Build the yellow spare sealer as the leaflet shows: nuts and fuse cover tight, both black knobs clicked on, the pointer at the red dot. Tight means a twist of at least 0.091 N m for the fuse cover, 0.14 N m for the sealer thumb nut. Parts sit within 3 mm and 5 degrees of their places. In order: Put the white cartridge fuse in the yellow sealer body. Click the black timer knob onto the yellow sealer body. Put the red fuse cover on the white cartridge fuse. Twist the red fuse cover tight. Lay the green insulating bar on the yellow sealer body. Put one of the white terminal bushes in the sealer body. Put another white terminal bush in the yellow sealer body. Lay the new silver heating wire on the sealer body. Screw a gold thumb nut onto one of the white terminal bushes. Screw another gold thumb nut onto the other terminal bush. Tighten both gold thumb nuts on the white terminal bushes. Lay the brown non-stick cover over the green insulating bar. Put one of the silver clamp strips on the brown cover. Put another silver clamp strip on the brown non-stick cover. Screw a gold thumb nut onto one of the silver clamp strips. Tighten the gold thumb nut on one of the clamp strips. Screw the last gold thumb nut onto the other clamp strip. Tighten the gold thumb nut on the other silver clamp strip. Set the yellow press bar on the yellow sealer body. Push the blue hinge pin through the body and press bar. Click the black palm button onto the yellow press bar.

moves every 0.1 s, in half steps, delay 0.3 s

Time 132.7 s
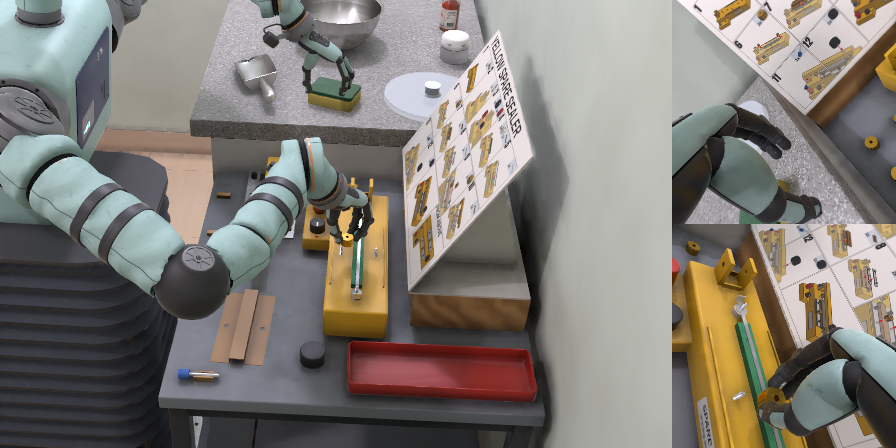C537 R515707526500600500583500556013t513525604i518550605m503551605e463664446 L504688618500600500400500505049t513491605i517430605m504429605e433642678

R503506466500506500500
R501506483
R499502493498502499500
hold
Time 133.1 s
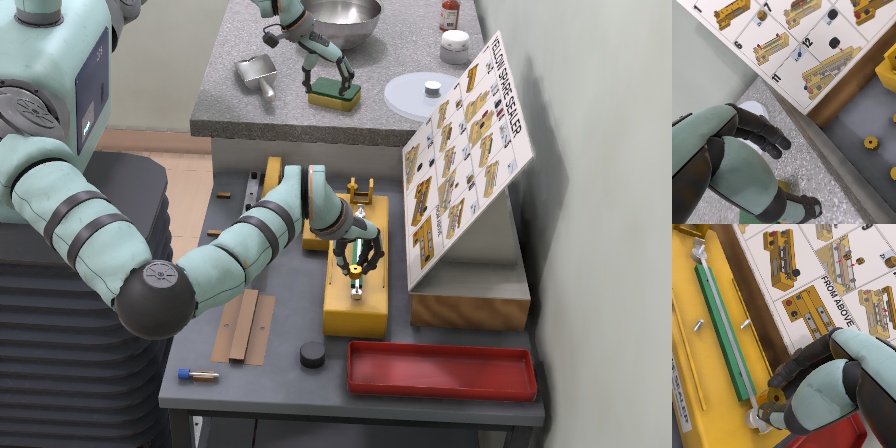C537 R517708508499600500589500546013t513525604i518550605m503551605e455661436 L504688618500600500400500505049t513491605i517430605m504429605e433642678

hold
hold
hold
hold
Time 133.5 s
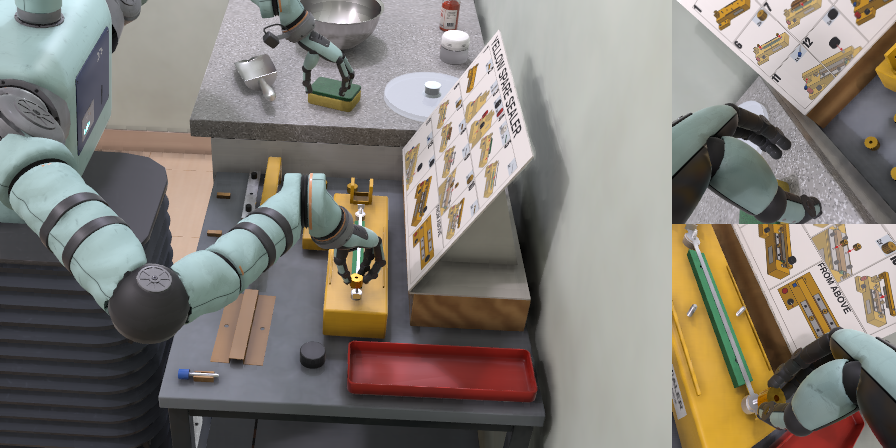C537 R518709506500600499589500545013t513525604i518550605m503551605e454661435 L504688618500600500400500505049t513491605i517430605m504429605e433642678

R499498502
hold
R497498501
hold
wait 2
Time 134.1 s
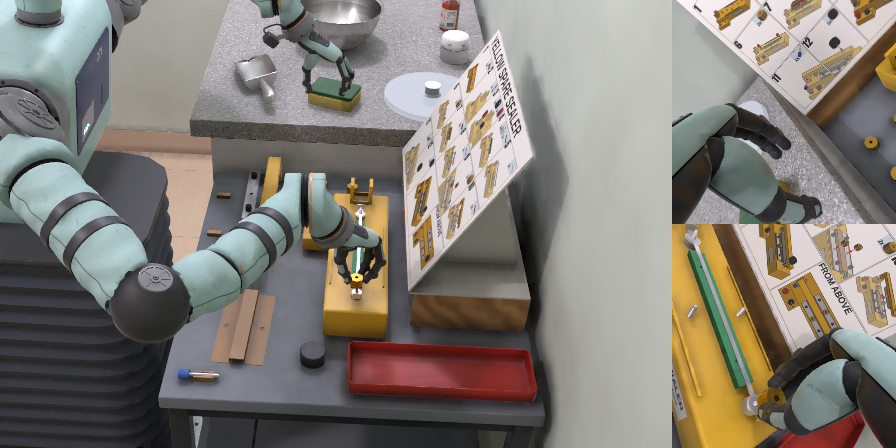C537 R518709506500600499589500545013t513525604i518550605m503551605e454661435 L504688618500600500400500505049t513491605i517430605m504429605e433642678

R500498500
R501500503
R499502502
R497506501
R498508499
R498508499
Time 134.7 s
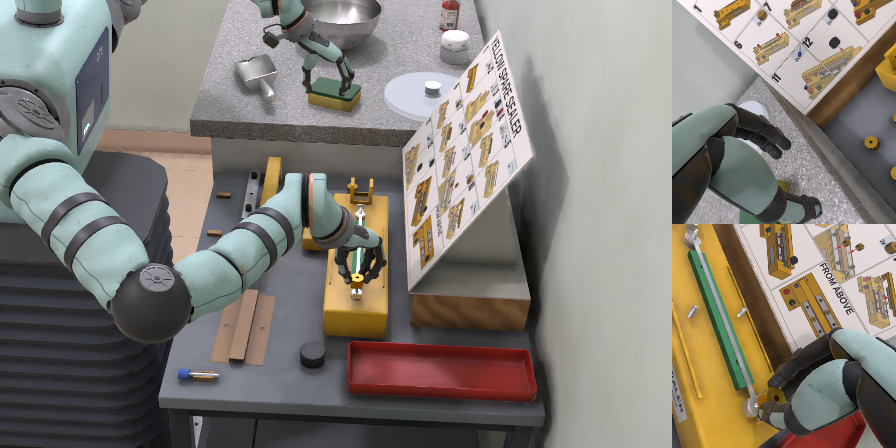C537 R518710507500600499589500545013t513525604i518550605m503551605e454662436 L504688618500600500400500505049t513491605i517430605m504429605e433642678

R498508499
R498506499
R498502499
hold
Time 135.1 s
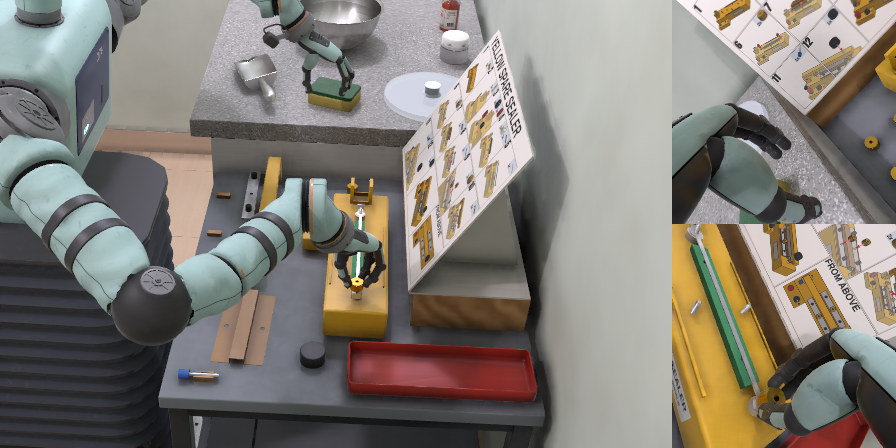C537 R518712507500600499589501545013t513525604i518550605m503551605e454663436 L504688618500600500400500505049t513491605i517430605m504429605e433642678

hold
L502506492t500495500i500506500m500506500
L505516480t500490500i500511500m500511500
L511530468t500496500i500502500m500501500
L516544457i500501500m500501500
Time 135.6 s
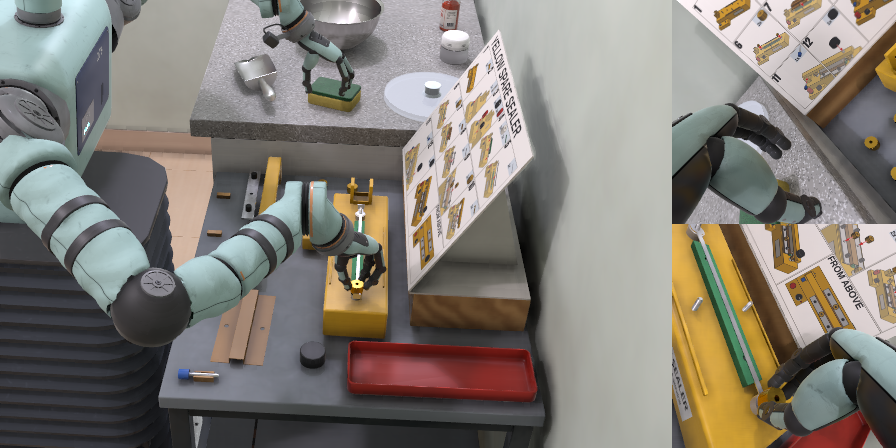C537 R518713507500600499589500545013t513525604i518550605m503551605e454664436 L504688618500600500400500505049t513491605i517430605m504429605e433642678

L519556445500502500500t500497500i500503500m500504500
L523566438t500497500i500504500m500503500
L523570431t500493499i500505499m500503499
L523572431t500497500i500502500m500502500
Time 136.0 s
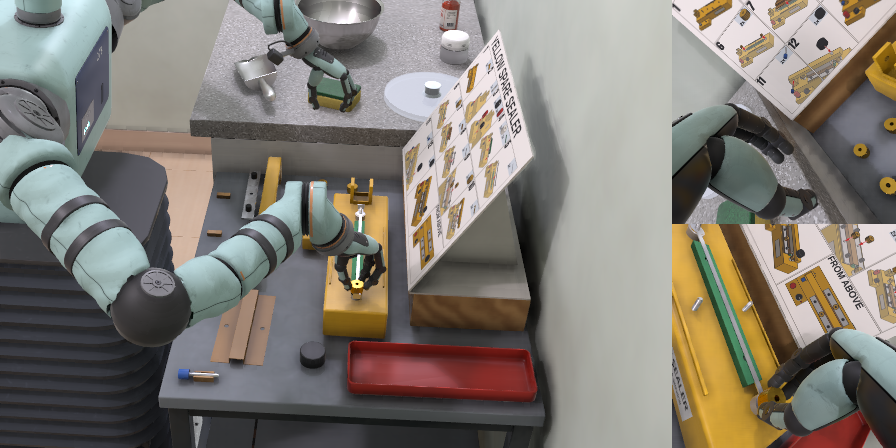C537 R518713507500600499589500545013t513525604i518550605m503551605e454664436 L507696612500600500400500505038t513486605i517435605m504434606e440651674

Rt499511497m501495499 L523568438t500497500i500502500m500502500
L519560445t500501500i500500501
L515548454t500501500
L513538464
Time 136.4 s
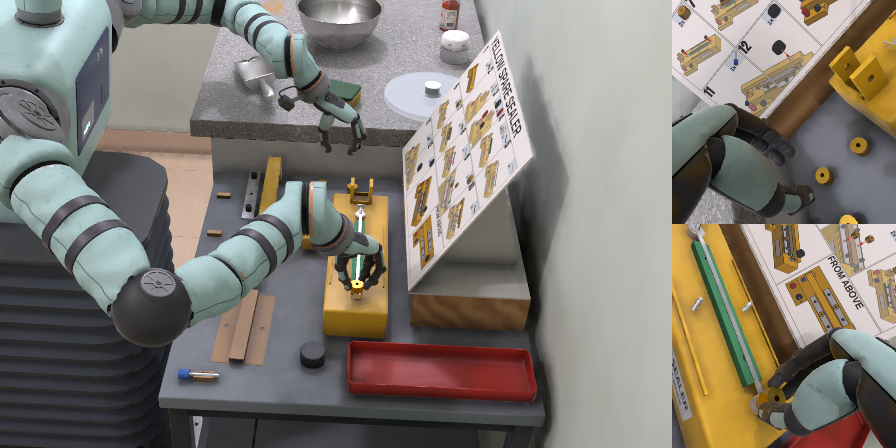C537 R518713507500600499589500545013t513525604i518550605m503551605e454664436 L513711597499600500400500506029t513481604i517440605m504439605e451668663

L506528478
L502518492
L499508497
hold
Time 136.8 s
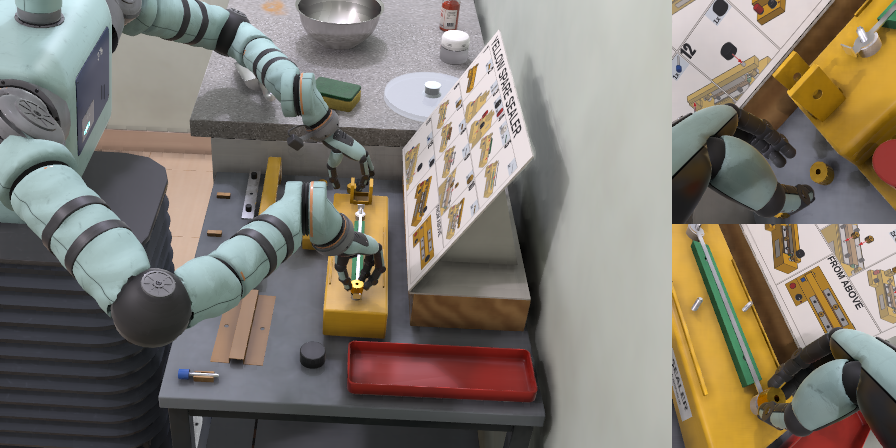C537 R518713507500600499589500545013t512525604i518550605m503551606e454664436 L517723587500600500400500506029t513481604i517440606m504440605e455678653

hold
hold
hold
hold
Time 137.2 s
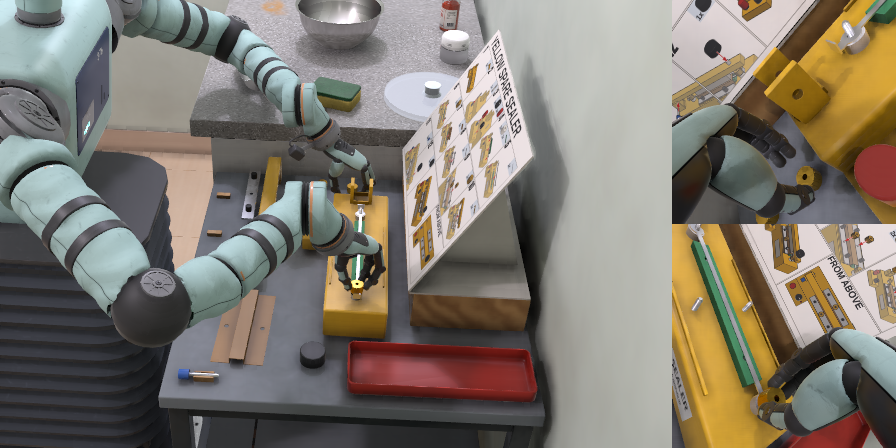C537 R518713507500600499589500545013t512525604i518550605m503551606e454664436 L517726586500600500400500506029t513481604i517440606m504440605e455680652

L499498502
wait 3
Le508486502
Le523458507
Le532438506
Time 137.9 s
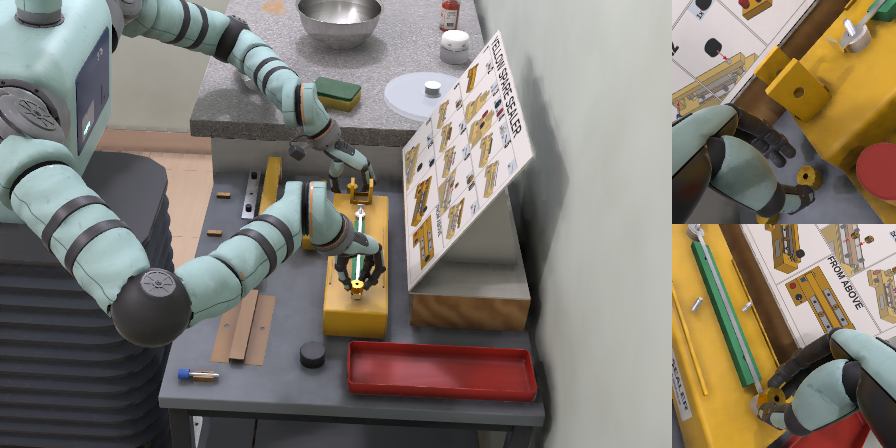C537 R518713507500600499589500545013t512525604i518550605m503551606e454664436 L517726586500600500400500506029t513481604i517440606m504440605e455680652

Le533434505
Le531436499
Le529442496
hold
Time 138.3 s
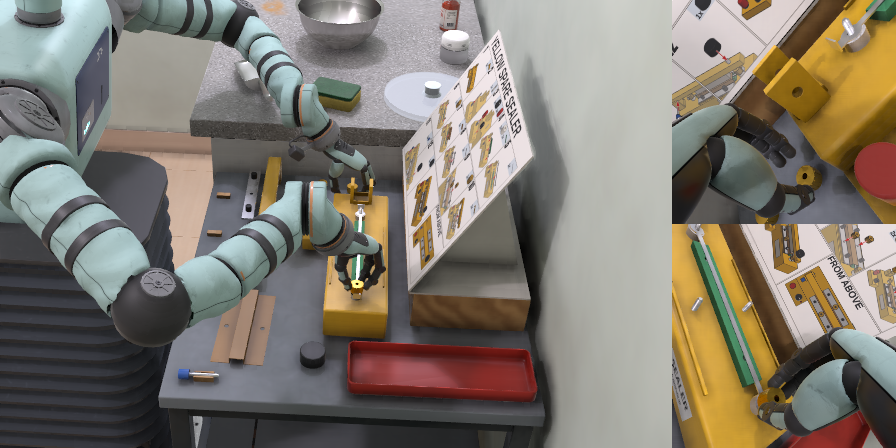C537 R518713507500600499589500545013t512525604i518550605m503551606e454663436 L517726586500600500400500506029t513481604i517440606m504440605e459672653

hold
hold
L498502499
L498510499502500501500
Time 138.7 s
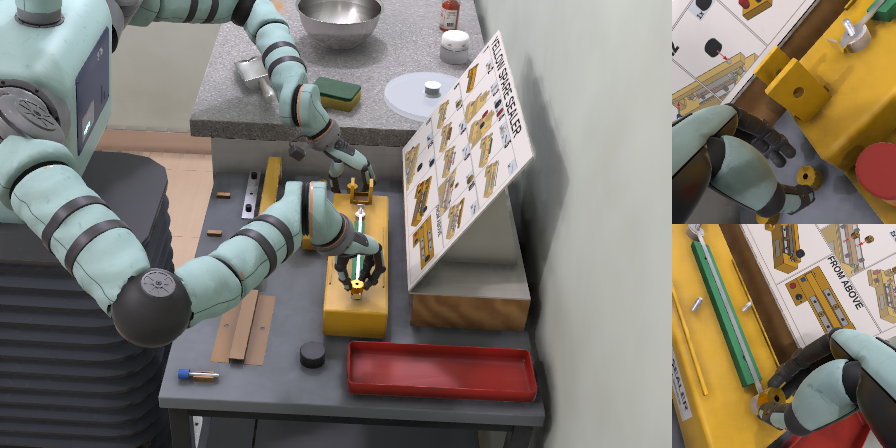C537 R518713507500600499589500545013t512525604i518550605m503551606e454664436 L517726586500600500400500506029t513481604i517440606m504440605e464661653

L496516498
L496516498
L499512497
L498508499
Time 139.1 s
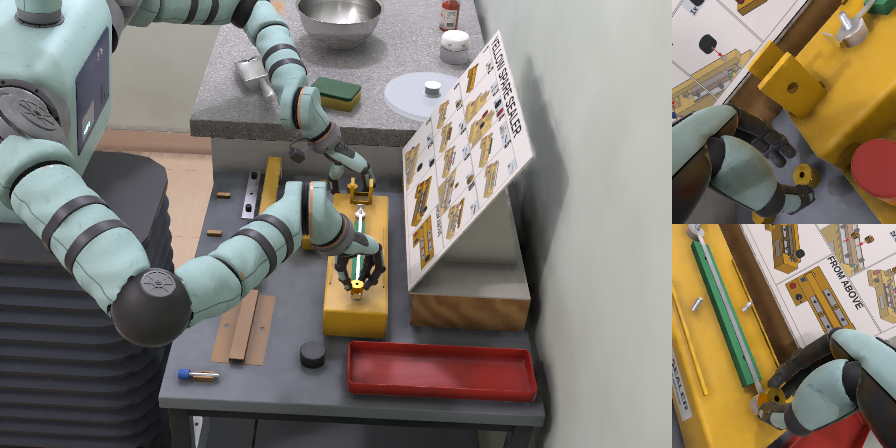C537 R518713507500600499589500545013t512525604i518550605m503551606e454664436 L517728586500600500400500506029t513481604i517440606m504440605e464662653

hold
L498498499
Rt501511497m501494497
hold
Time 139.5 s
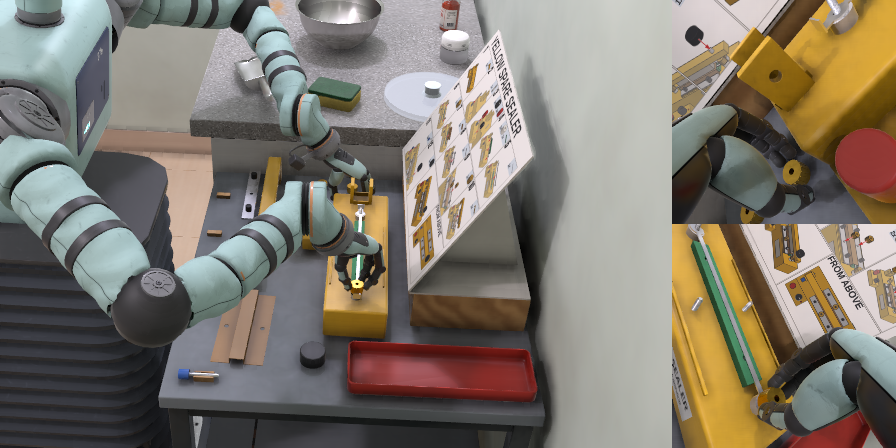C537 R518713507500600499589500545013t512525604i518550605m503551606e454664436 L517731586500600500400500506029t513481604i517440606m504440605e464664652

Lt500497500i501505500m500503500
Lt500495500i501507500m500505500
Li500507499m500505500
Lt500496500i500507499m500505500
Lt500496500i500506500m500505500
Lt500501500i499500500m500505500
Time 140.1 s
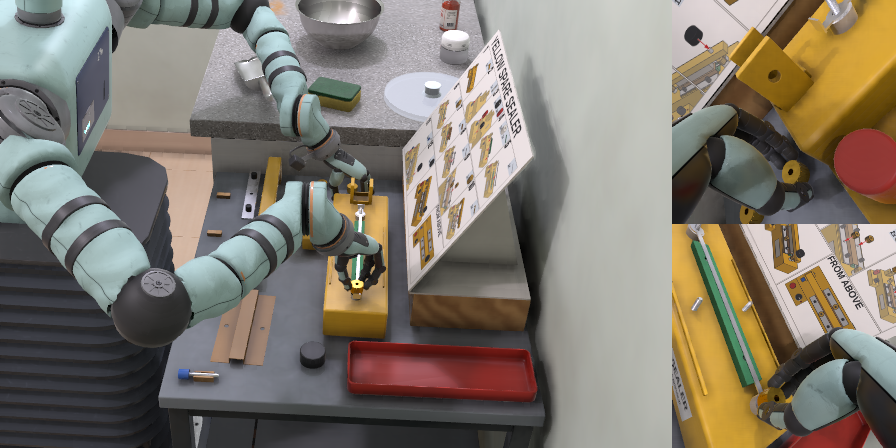C537 R518713507500600499589500545013t513525604i518550605m504551606e454664436 L517731586500600500400500506021t513478604i518445606m504443605e464664652

Rt500510497i500495498m500495498 Li500498500m500505500
Rt500508498i500496498m500496498 Lt500496499i500503499m500501499
L497496501t500490498i500507499
R497498501 L497484501t500491498
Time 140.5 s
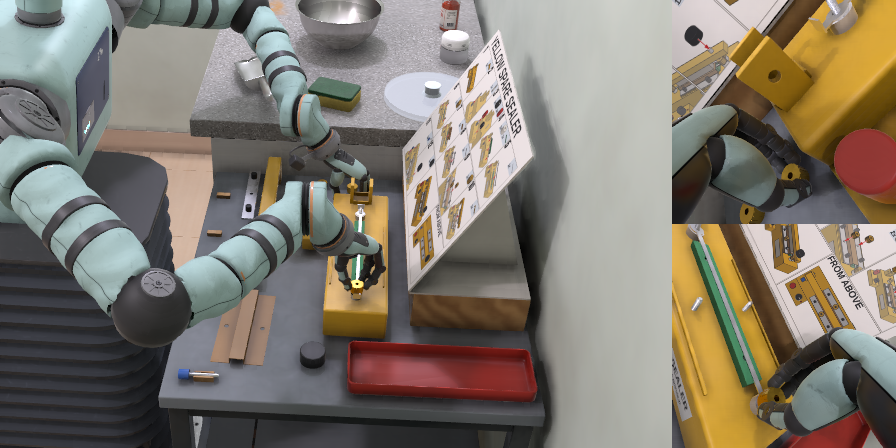C537 R518713507500600499589500545013t513525604i518550605m504551606e454664436 L517731586500600500400500506016t513477605i518449606m504448606e464664652

L498468499t500494499i500504499m500501499
L496448498t501494499i500505498m500503499e507468503
L497428496t501493498e509456504
L499412493t501492498i499505498e512448503
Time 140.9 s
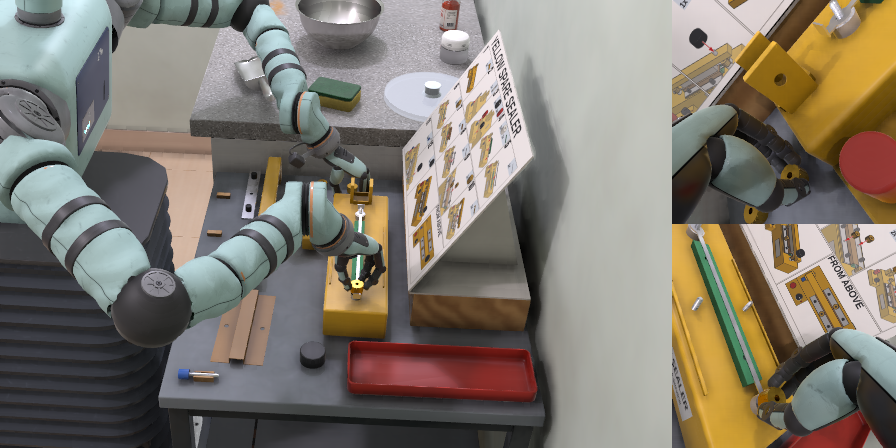C537 R518713507500600499589500545013t513525604i518550605m503551606e454664436 L517729586500600500400500506013t512475604i518451606m504447605e464663652

L500406480t501491497i499505498m500503499
L504422449500498500500t502490497i499506498
Rt501509498i499495499m500495499 L510446418i499507498m500504499
L512472408
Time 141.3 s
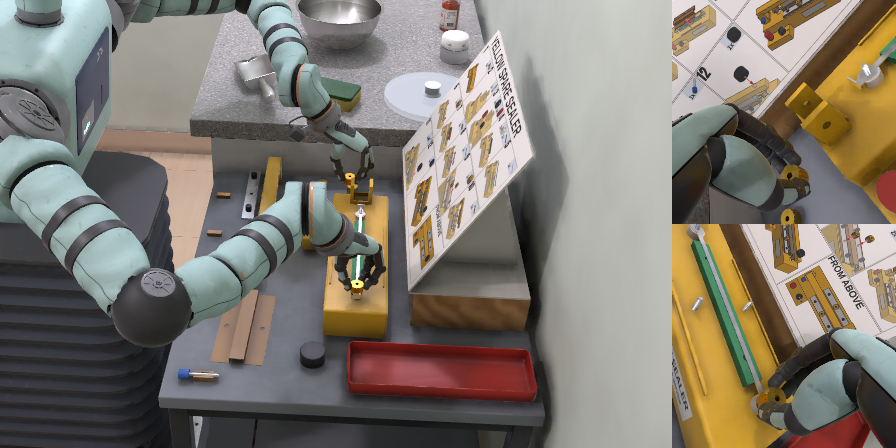C537 R518713507500600499589500545013t513525604i518550605m503552606e454664436 L517713584500600500400500506013t513475604i518451605m503448605e465654654

Rm501495498 L510490412
Rt501510497 L506506430
Rt501511497i500494498m501494498 L504518453
L502520477
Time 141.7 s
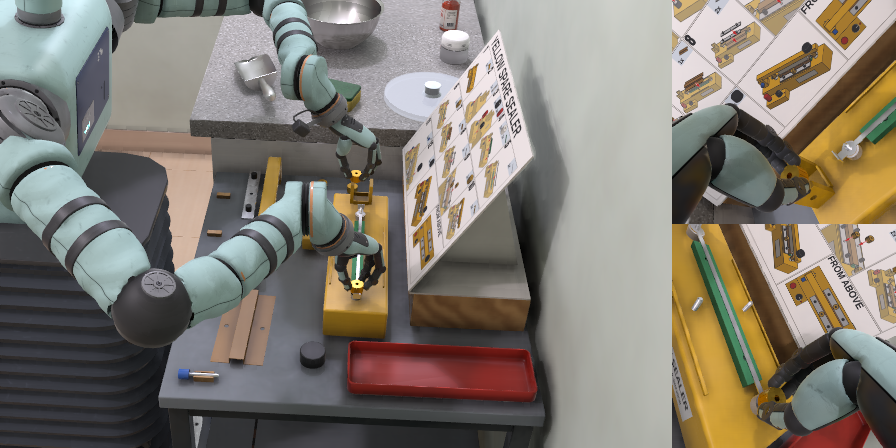C537 R518713507500600499589500545013t513525604i518550605m503551606e454664436 L519704567500600501400500505012t513475604i517451606m503448605e474650642

L499518493
Ri499494498 L497510501
hold
hold
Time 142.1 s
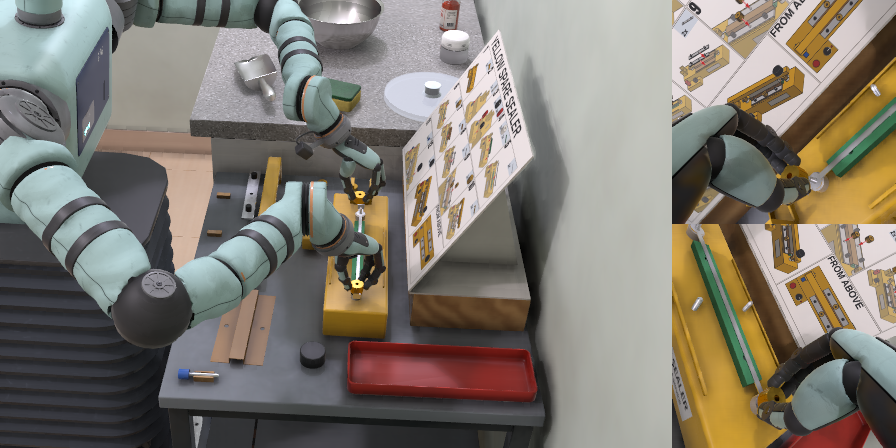C537 R518713507500600499589500545013t513525604i518550605m504551606e454664436 L521708558500600501400500505012t513475604i517451606m503448605e478654632

hold
L498498499496500498500t500490497i500507497
L501498498494500495500
L503500499494500495500
L500506500
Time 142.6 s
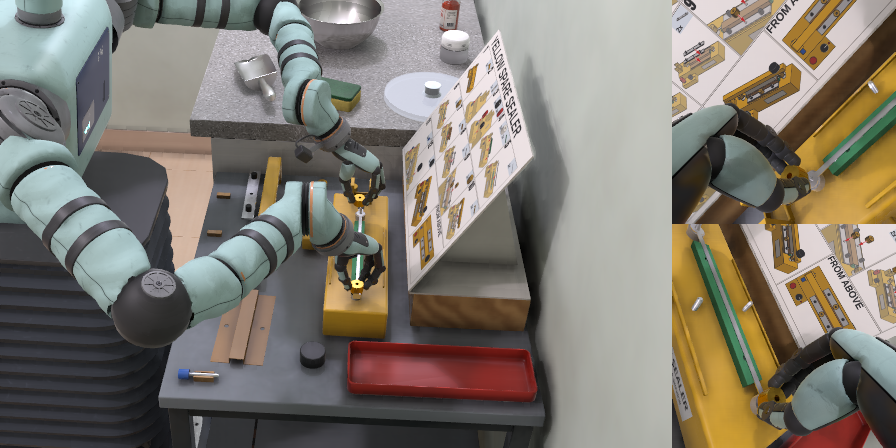C537 R518713507500600499589500545013t513525604i517550605m504551606e454664436 L521709558500600500400500505012t513475604i517451606m503448605e478655631

L500508500
L498508499
L497508501
L497508501
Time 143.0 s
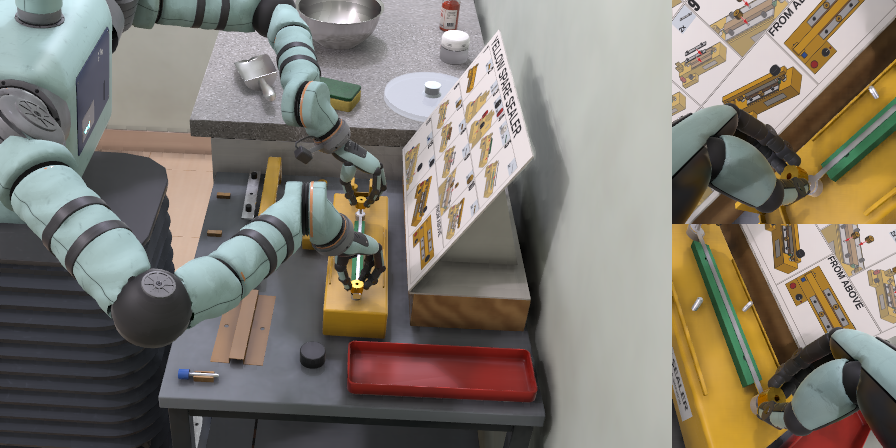C537 R518713507500600499589500545013t513525604i517550605m504551606e454664436 L521710558503600497400503505012t513475604i518452605m503448605e477657632

L498504499
hold
hold
Rt501508498i500496499m500495498 Lt501492498i500505498m500502498
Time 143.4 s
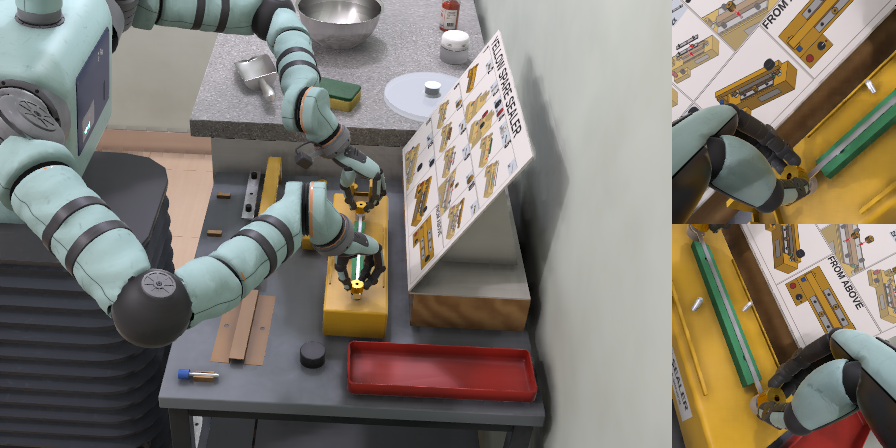C537 R518713507500600499589500545013t513525604i517550605m504551606e454664436 L521713558503600497400503505012t513475604i518452605m503448605e477658632

Rt500503499i500499499m500498499 Lt500497500i500502500m500501500
Rt500499500i500501500m500501500 Lt500501500i500499500m500499500
Rt500499500i500501500m500501500 Lt500501500i500499500
Rt500498500i500502500m500502500 L497498501t500502500i500498500m500498500
Rt500498500i500502500m500502500 Lt500502500i500497500m500497500
Rt500496500i500504500m500504500 Lt500503500i500497500m500497500
Rt500498500m500503500 Lt500502500i500495500m500497500
Rt501500500i500503500m500503499 Lt501500500
Rt500501500m500501499 Li500496500
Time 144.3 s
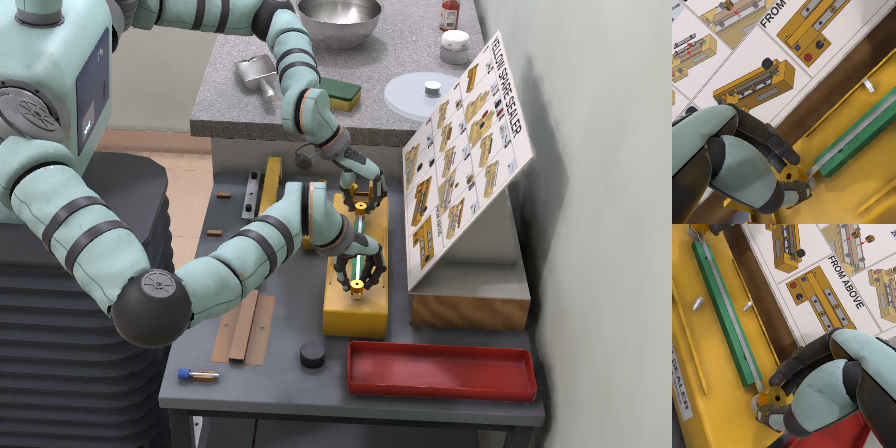C537 R518713507500600499589500545018t513523604i518553605m504554606e454664436 L521713557503600497400503505017t512478604i518449605m503446605e477658632

R499496497 L497496505t500499500i500498500
R508496479502500501500 L498494528503500504500
R514494467 L496494542506500505500
R511494492 L484494519e498486508
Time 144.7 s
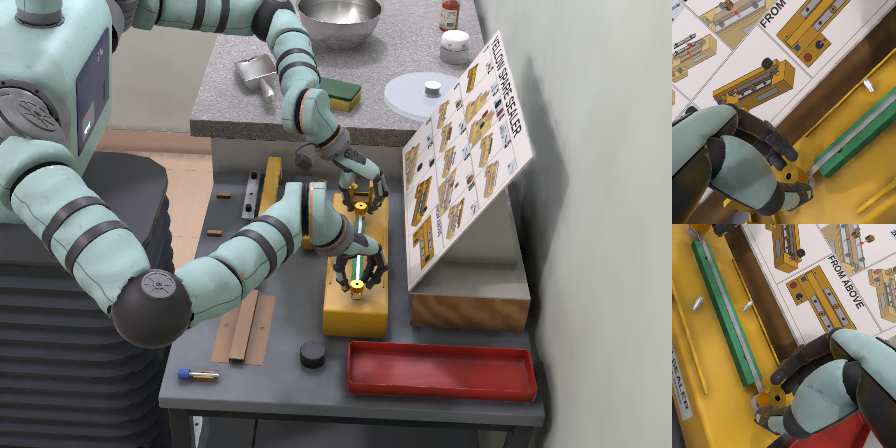C537 R518713507500600499589500545023t513521604i518556605m504557606e454664436 L521713557503600497400503505022t513479604i518444605m503443605e477658632

R503496526 L475496484
R490496544 L482498458
R474496545 L494498446
R462496524t504505500 L512496461i500508499
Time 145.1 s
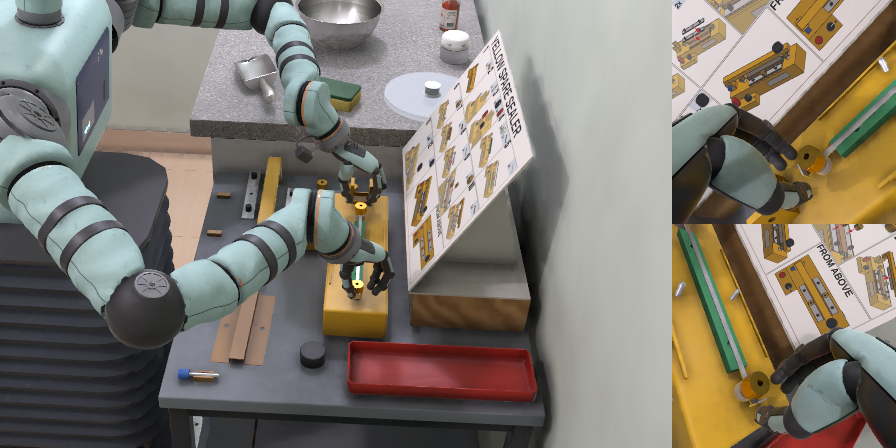C537 R520712503499600500589500545023t513521604i518556605m504557605e453662435 L520712563500600499400500505022t512478604i518443605m503443605e476656636

R463496494t503504500 L526496488500500500500i500503499m502506498
R484496468t501502500 L524496520m501503499
R510498456 L510496545i500499500m500501500
R529500458m499494499 L494496550
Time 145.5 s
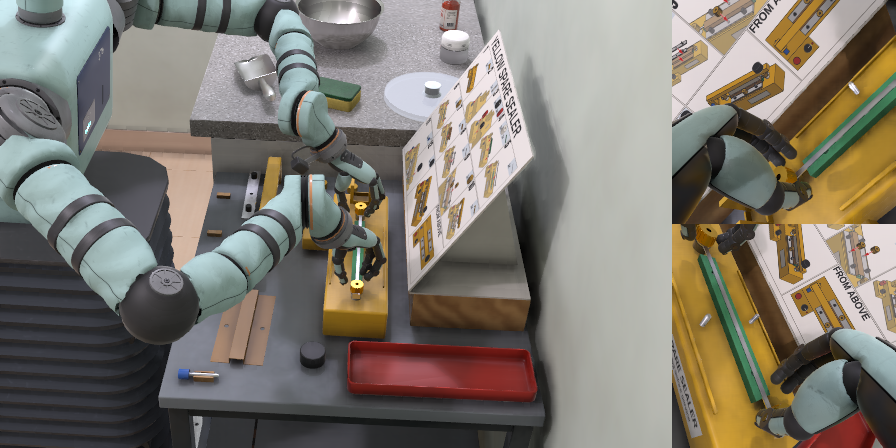C537 R516712511499600500589500545024t512520605i518556605m504557605e455664437 L520713554500600500400500505024t512478604i518443605m503441606e479657628

R536500471m499491498 L485498542
R526498501i499494499m500496499 L474498508
R508498530i500498500m500499500 L471498477
R488496545t500499500m500501500 L481498456
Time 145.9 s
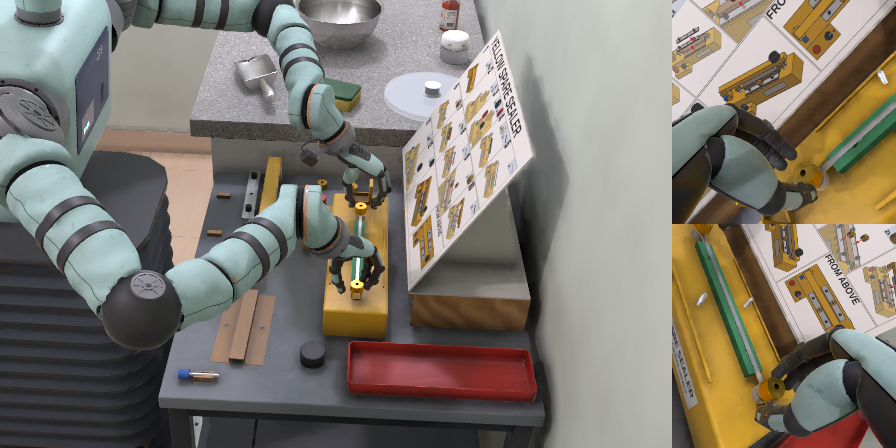C537 R517712504500600500589500545026t513522605i519562606m504559606e452662434 L522712562500600499400500505024t514480605i518443605m503444605e477656634

R472496546 L493498444
R462496524t505505499 L512496459i501508499
R464496492i500501500 L526496488i500503500
R484496468 L523496522i500501500
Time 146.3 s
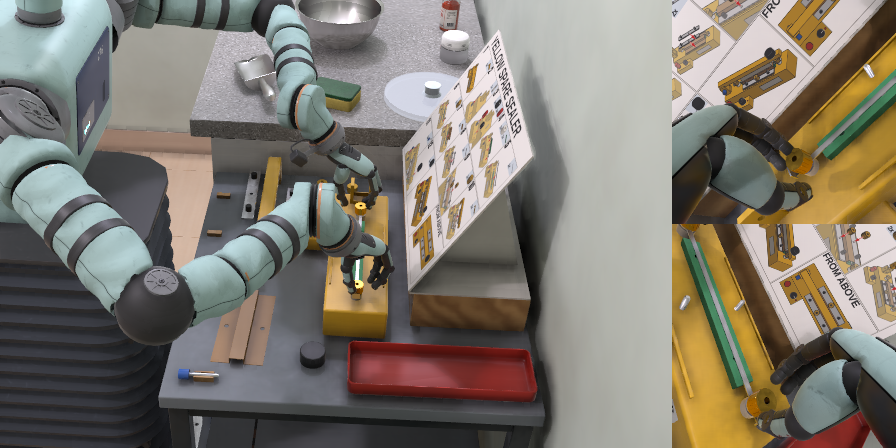C537 R520713507499600500589501545026t508517605i518556605m504556605e455663437 L519712559501600500400501504026t512479605i517437606m503442606e477657632

R508496455 L510496545i500499500e490490535
R529498458m499494499 L494498550
R535500472t499499501m499491498 L483498541
R524498500i498493499m500496499 L474498508
